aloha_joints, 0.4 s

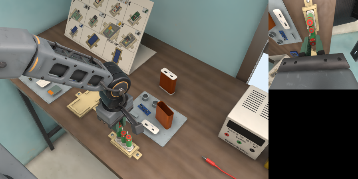R joints 19 17 118 0 45 75, 429 -130 105, 0 0 -100, -100 7 0, 17. Torso joints 505. Camera 134 -426 732, 52 40 -75, 61 -80 -1
[0.337, 0.305, 2.055, -0.004, 0.783, 1.301, 0.18, 0.505]

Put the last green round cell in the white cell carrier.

[0.338, 0.311, 2.056, -0.004, 0.776, 1.301, 0.12, 0.505]
